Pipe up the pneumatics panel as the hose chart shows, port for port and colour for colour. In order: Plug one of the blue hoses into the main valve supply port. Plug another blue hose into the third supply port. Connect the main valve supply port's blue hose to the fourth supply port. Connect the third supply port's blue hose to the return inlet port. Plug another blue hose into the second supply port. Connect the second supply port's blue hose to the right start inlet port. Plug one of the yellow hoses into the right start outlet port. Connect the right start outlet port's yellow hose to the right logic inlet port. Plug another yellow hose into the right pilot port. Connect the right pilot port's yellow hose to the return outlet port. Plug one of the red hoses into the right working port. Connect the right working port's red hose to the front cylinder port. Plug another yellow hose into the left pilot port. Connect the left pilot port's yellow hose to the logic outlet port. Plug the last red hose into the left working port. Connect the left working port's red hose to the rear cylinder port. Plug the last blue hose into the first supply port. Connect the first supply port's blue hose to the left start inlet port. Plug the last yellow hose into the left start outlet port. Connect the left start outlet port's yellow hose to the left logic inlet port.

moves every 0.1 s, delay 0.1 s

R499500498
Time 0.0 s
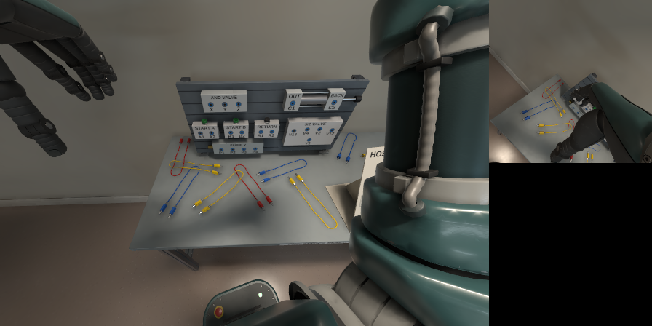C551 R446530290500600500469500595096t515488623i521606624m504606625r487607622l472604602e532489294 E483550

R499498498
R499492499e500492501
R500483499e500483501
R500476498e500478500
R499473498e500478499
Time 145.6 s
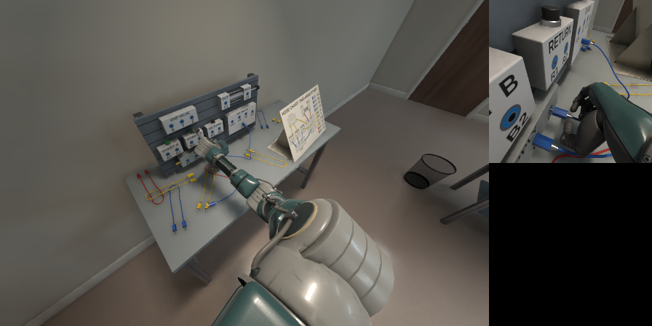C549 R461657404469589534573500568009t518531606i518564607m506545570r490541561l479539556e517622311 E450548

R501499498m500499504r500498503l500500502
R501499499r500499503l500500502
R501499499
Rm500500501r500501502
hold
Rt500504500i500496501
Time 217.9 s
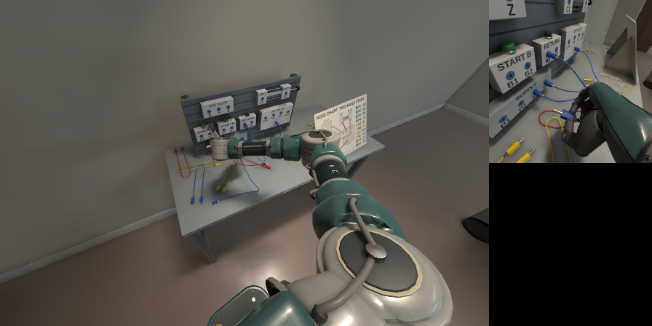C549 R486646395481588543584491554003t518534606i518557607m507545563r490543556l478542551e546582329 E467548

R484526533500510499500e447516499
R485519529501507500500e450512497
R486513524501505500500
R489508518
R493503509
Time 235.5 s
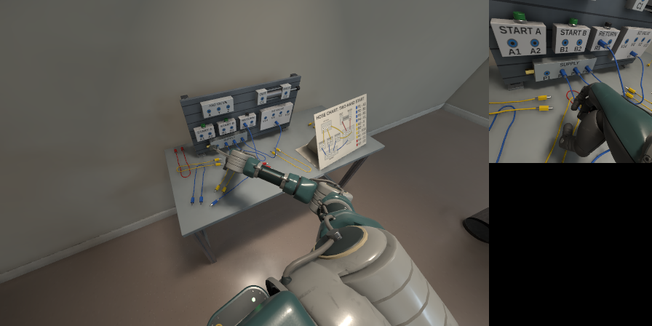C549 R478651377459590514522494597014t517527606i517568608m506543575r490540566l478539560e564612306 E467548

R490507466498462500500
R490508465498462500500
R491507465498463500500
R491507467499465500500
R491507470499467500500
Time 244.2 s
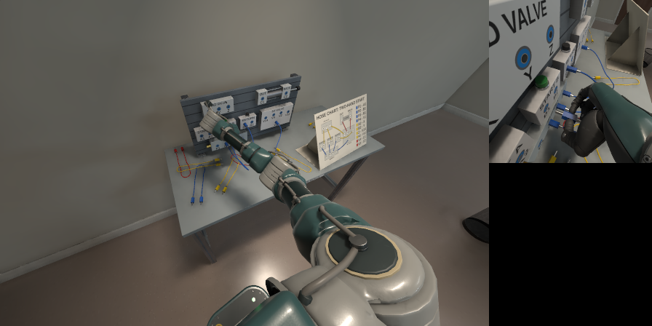C549 R478634410474589538590508544003t518534606i519559608m506545562r490543556l478542551e527600321 E467548

hold
hold
R497500504501500500500
R495501509501501501500
R495501508
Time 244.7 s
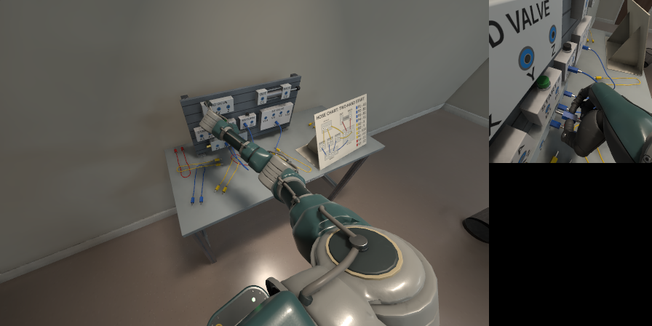C549 R476635412473588539590508544003t518534606i519559608m506545562r490543556l478542551e524599322 E467548

R497499504
R499498502
R499499501
R499499500
R498499500
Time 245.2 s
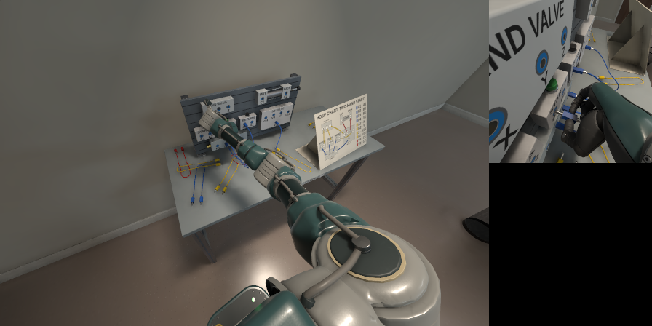C549 R476635414473588539590508543003t518534606i519559608m506545562r490543556l478542551e522598322 E467548

R499498501
R499498501
hold
R499499499
Ri501494497
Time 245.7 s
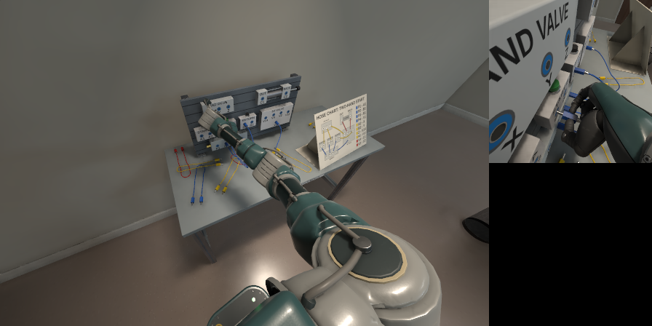C549 R475635415473588539590508543003t518534606i519559608m506545562r490543556l478542551e521597323 E467548

hold
Rt502507497i501492496m500500501r500500501
R499499500t502511494i501488493
R499498501t503515492i503485491
R499498502t503517490i504484490
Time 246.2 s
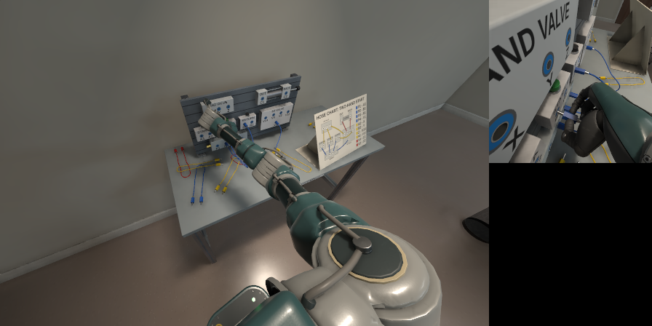C549 R475634415473588539590508543002t518534606i518557607m506545563r490543556l478542551e521597323 E467548

R498498503t503518490
R497498503r500500499
R497497503
hold
R498498501
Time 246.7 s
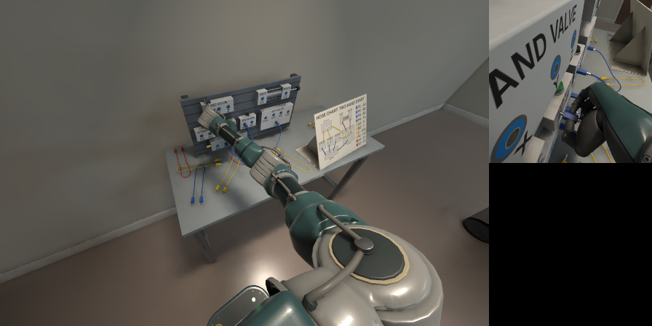C549 R474634416473588539590508543002t517534606i518557607m506545563r490543556l478542551e519596323 E467548

hold
hold
R498498499t503514493i502488494
R499498498t501505498i501495498
R500498497t500499500i500501500
R501498495t500499500
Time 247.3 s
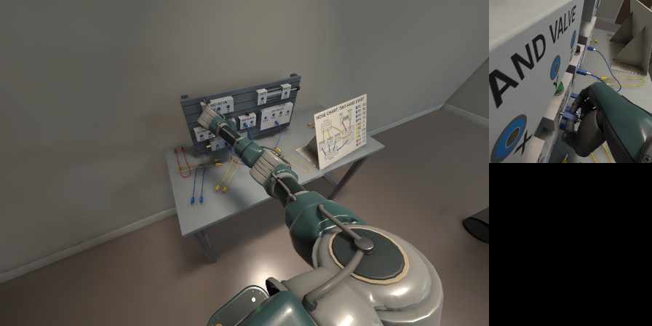C549 R474634416473588539590508543002t517534606i518558607m506545563r490543556l478542551e519596323 E467548

R505499488t500498500i500501500
R508500483t500497500i500501499
R507500487t500496500i500502499
R503499494t500498500i500503500m500499502r500499501l500499501
Rt500500499m500499505r500497503
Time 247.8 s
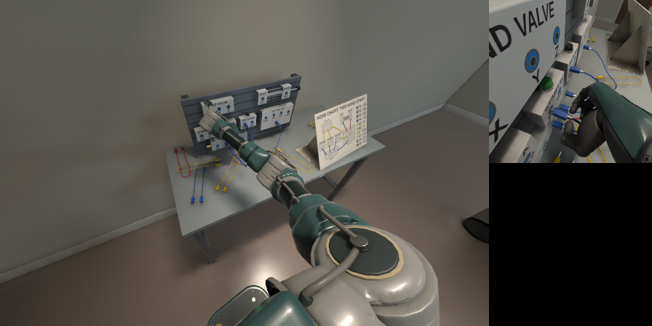C549 R477634411473588539590508543009t517530606i518561607m506545563r490543556l478542551e525600322 E467548

Rt500501500m500498507r500498506l501498505
Rt501502500i500498500m500499509r500499509l501498508
Rt500504501i500496501
Rt500505500i500496500
Rt500504500i500495500
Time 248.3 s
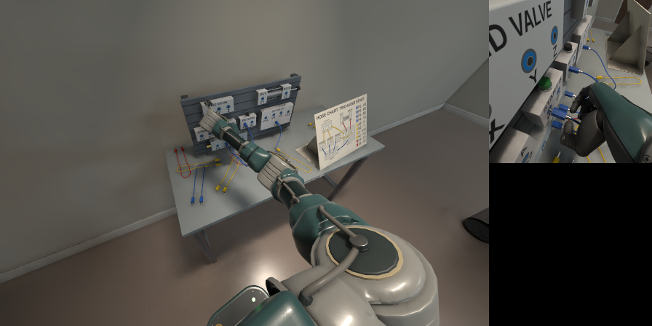C549 R477634411473588539590508543004t517532607i518560608m506543574r490540565l479539559e525600321 E467548

Rt500503500i500495500
Ri500495500
Rt500502500i500495500
Rt500502500i501495500
Rt500503500i500499500
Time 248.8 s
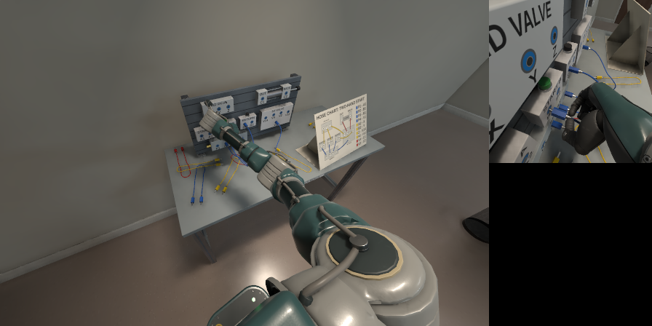C549 R477634411473588539590508543000t517536607i519554608m507543574r490540566l479539559e525600321 E467548

Rt501503498i501496498
Rt502511493i502489492m500500498r500500498l500500498
Rt503517489i504483488m500500497r500500497
Rt503519488i504481486m500500497l501500497
Rt502517489i503483487m500500497r500500497
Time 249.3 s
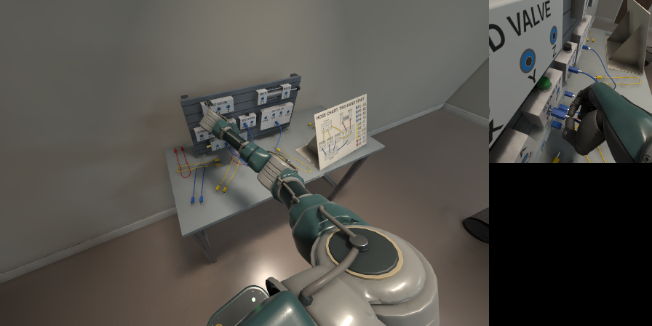C549 R477634411473588539590508543000t517538606i519552608m507543572r490540564l478539558e525600321 E467548

Rt502513492i503486491m500500497r500500497l501501497
Rt501509495i502490494m500500497
Rm500500497r500500497l500500498
R499498499m500500497l500500498
R498497500t501511494i502489493m500500497r500501497l500500498
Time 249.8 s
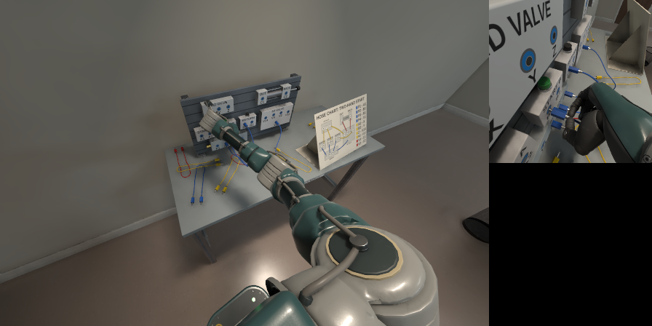C549 R477634411473588539590508543000t517537606i519552608m507543568r490540560l479540554e525600322 E467548

R497497502m500500497l500501498
R495497504t502512493i503488492r500501498
R494497506t503514492i503486490m500501498r499501498l500501499
R493497508t503516491i504484489l500501499
R492497509501499500500t503518489i504483487m500501499r500501499
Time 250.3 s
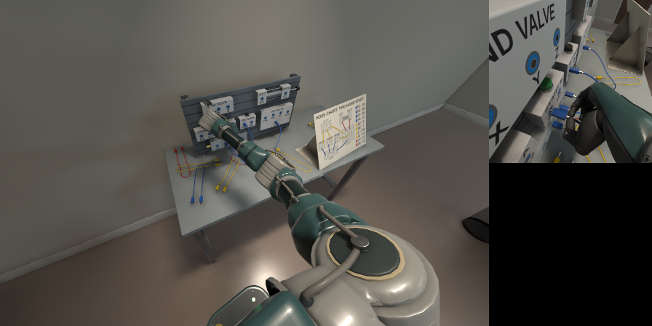C549 R476634413474588539590508543000t516538606i519552609m507544564r490541557l478541552e523599323 E467548

R491497509t504519488i504481486r500502499
R492497506
hold
R492497505
hold
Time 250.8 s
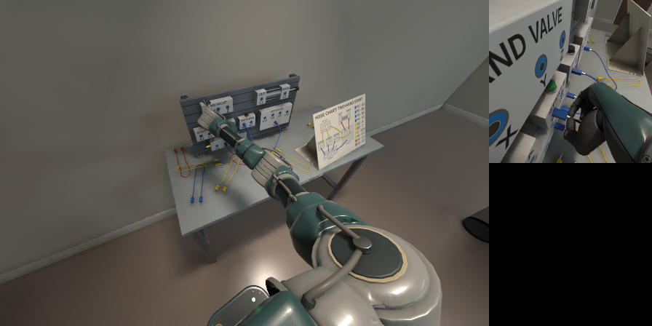C549 R475634415474588539590507543000t516538606i519553609m507545563r490543556l478542551e520597324 E467548

hold
R496498502
R500500498e509501501
R501500496
R501500495
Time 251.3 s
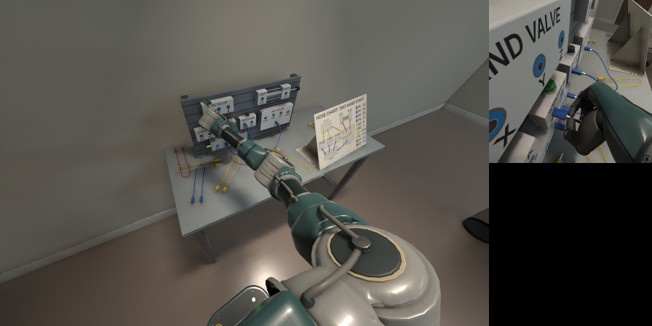C549 R476634413474588539590508543000t516538606i519552609m507545563r490543556l478542551e523598323 E467548

hold
R499499496
hold
hold
Ri504482486
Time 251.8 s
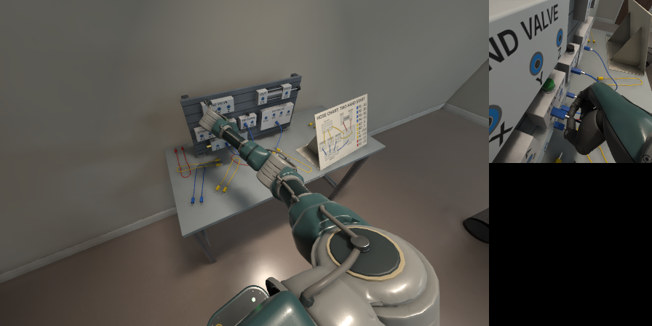C549 R477634412473588539590508543000t516539606i519551608m507545563r490543556l478542551e524599322 E467548

Rt504515490i503486488m500500501r500499501l500500501
Rt503504496i501499495m500499506r500498504l501498503
Rt502492501i498512499m500499509r500499506l501498507
Rt502488501i498515500m500500506r500498506l501498507
Rt501487502i498515501m499500506r500499503
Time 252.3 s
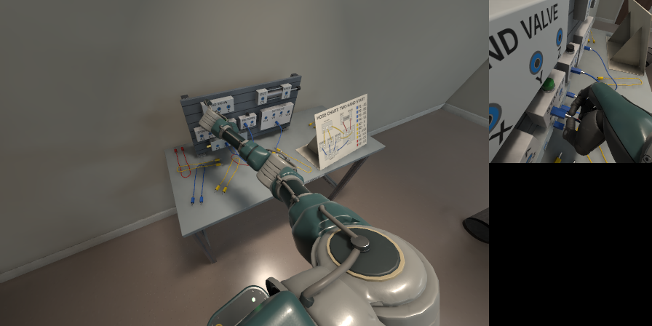C549 R477634412473588539590508544004t517533606i518561607m507544571r490541562l479539557e525599322 E467548

Rt500493501i499507501r500500502
Rt500498500i500501500r500500502l500500501
Rm500500501
Rr500500502
Rt500501500r500500502
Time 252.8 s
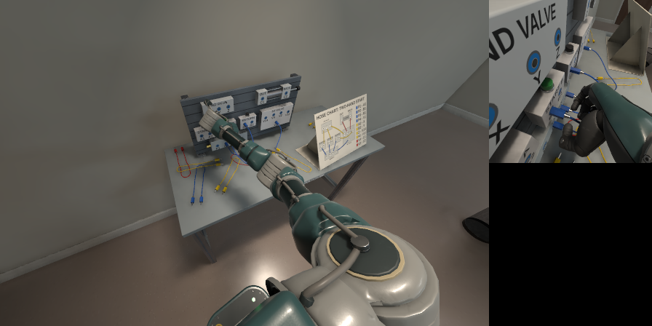C549 R477634412473588539590508544014t517526607i518567608m506543574r490541565l479539559e525599322 E467548

R501494496
R502488493
R504481489
R505477487
R505481489
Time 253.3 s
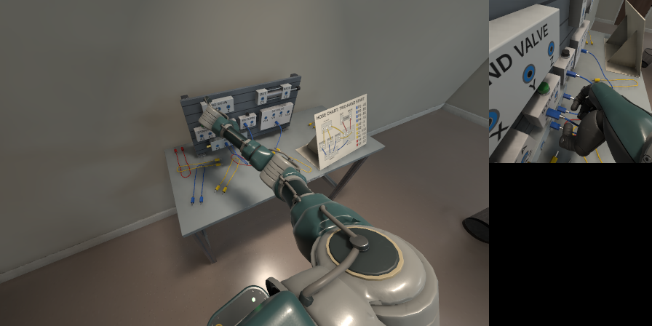C549 R478627409473588539590508544013t517527607i518567608m506543574r490541566l479539559e528599322 E467548

hold
hold
hold
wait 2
R500498498
R500498498
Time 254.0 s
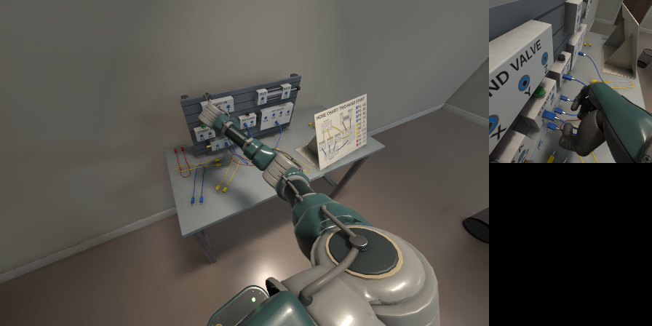C549 R479625408473588539590508544013t517527607i518567608m506543574r490541566l479539559e529599322 E467548

hold
hold
R506497485500499500500t500503500i500497500
R513496470500498499500t500506498i500494498m500500499r500500499
R522496459500497499500t500501500i500498500m501500500r500499500e539514489
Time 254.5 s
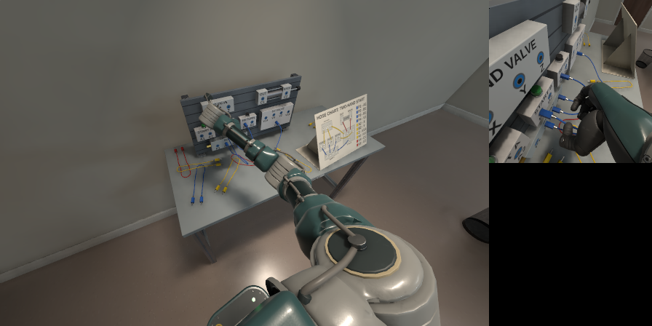C549 R481625404473588539589508544011t517529607i518566608m506543574r490541566l479539559e531600322 E467548

R528498456500496499500t500505498i501494498m500500499r500500499e546512487
R539505464500494498500t501512494i502488494m500500497r500500497l500500498
R548513476499493498500t500500499i500499500m500500501r500500501l501500500
R554519491499493498500t500495502i499505503r500500501l500500501
R555523501499493498500r500500502
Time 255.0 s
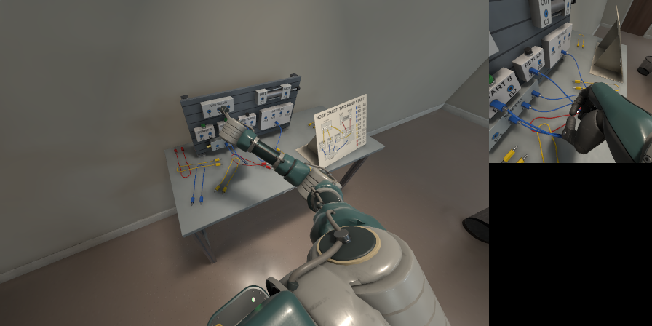C549 R503629387472589536584505554003t518534604i518560606m507543574r490540566l479539559e562606312 E467548

R555524506500494498500e552486481
R555524508500494499500e548481481
R555524508500494499500e543479481
R554524508500494498500e538478482
R554524508500494498500e533477485
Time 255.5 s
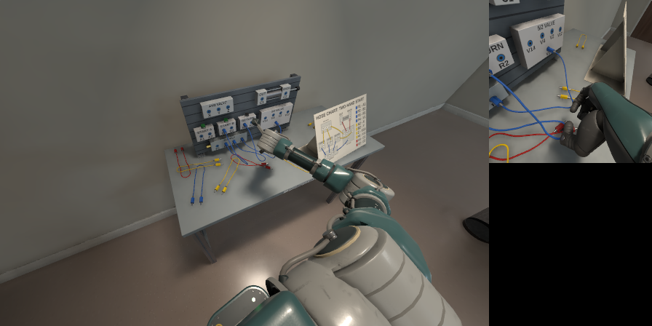C549 R531643392470590532577503563008t518530606i518563608m507543575r490540566l478539560e586597302 E467548

R554524508500494498500e528476487
R553524508501494498500
R551523507501494498500
R545521506501494498500
R538520505501495498500
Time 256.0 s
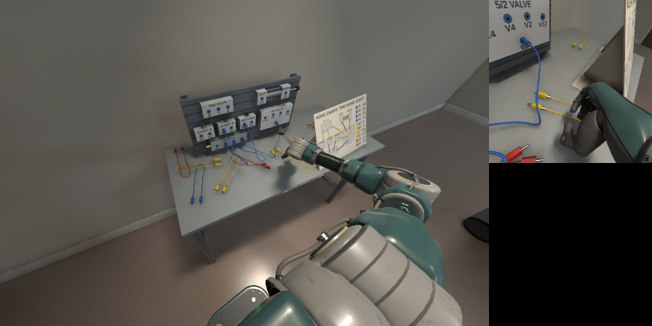C549 R558656397470591528570501572008t518530606i518563608m507543575r490540566l478539560e597586297 E467548

R526521503500495499500
R515521501500495499500
R506514500
R501504499501499499500
hold
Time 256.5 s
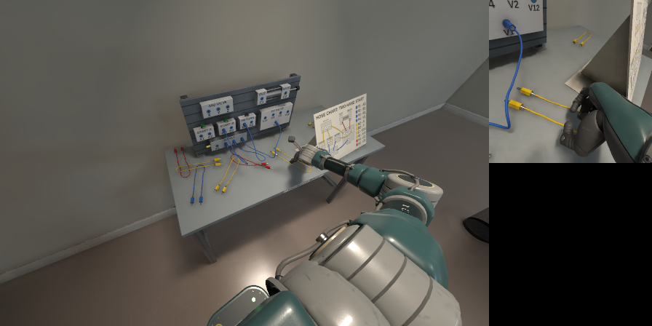C549 R566664398469591527565499576008t518530606i518563608m507543575r490540566l478539560e596588295 E467548

R500499498
R499501500
R492507505
R485514511499500500500
R484519511
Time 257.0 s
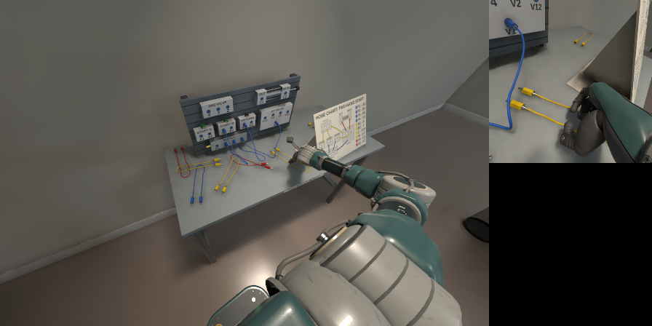C549 R564666400470592526564499576008t518530606i518563608m507543575r490540566l478539560e595590296 E467548

R487520509
R493517504
R497513500
R499507498
R500502498
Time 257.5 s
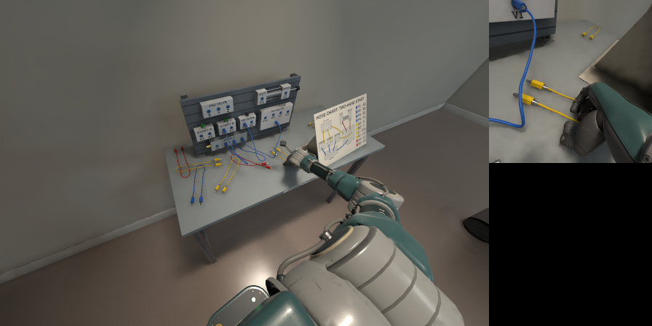C549 R560675403470592526564500577008t518530606i518563608m507543575r490540566l478539560e586601299 E467548

hold
hold
Rt500505500i501495500
hold
Ri500495500
Ri500495500
